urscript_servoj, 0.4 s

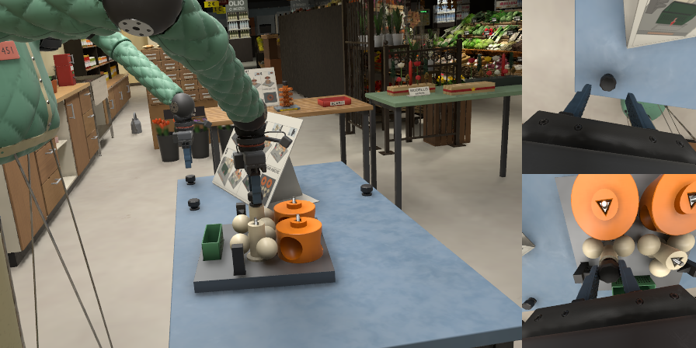R joints 93 18 -120 103 -94 60 -112, 676 55 956, 0 0 -100, 30 -96 0, 35. L joints 74 104 -116 124 67 -54 39, 349 628 903, 0 -1 -100, 20 -98 0, 62. Torso joints 861. Base. Camera 870 -1137 1354, -14 95 -27, 99 12 -8
servoj([1.6180, 0.3116, -2.1021, 1.7892, -1.6477, 1.0535, -1.9553]) # right
rq_move(175) # right
servoj([1.2841, 1.8068, -2.0228, 2.1685, 1.1626, -0.9381, 0.6840]) # left
rq_move(111) # left
set_torso([0.861])
set_base([0.000, 0.000, 0.0000])

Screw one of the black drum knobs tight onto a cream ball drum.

servoj([1.6113, 0.3147, -2.0943, 1.7871, -1.6500, 1.0611, -1.7672]) # right
rq_move(187) # right
set_base([0.000, 0.000, -0.0001])
